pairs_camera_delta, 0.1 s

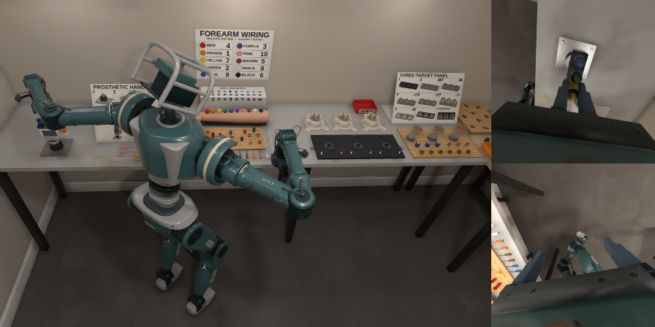R 143 48 1522, -6 71 70, 15 70 -69, 110. L -949 -213 1734, -6 71 70, -8 -70 70, 17. Base. Camera 2120, 6 -71 -71

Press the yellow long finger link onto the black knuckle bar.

L: position x=-1 y=+2 z=+3 grip=-17 | base forward=+0 left=+0 turn_left=+0.0
